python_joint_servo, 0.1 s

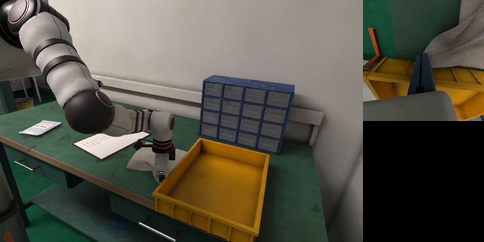R joints -33 52 108 45 -70 76, 250 -390 859, -1 0 -100, 88 48 -1, 2. Torso joints 914. Camera -260 -701 1329, 83 40 -39, 45 -89 4
arm.servo_j([-0.573, 0.901, 1.877, 0.780, -1.216, 1.331])
arm.gripper.move(0.002)
torso.move(0.914)

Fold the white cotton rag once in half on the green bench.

arm.servo_j([-0.581, 0.883, 1.860, 0.770, -1.191, 1.310])
arm.gripper.move(0.000)
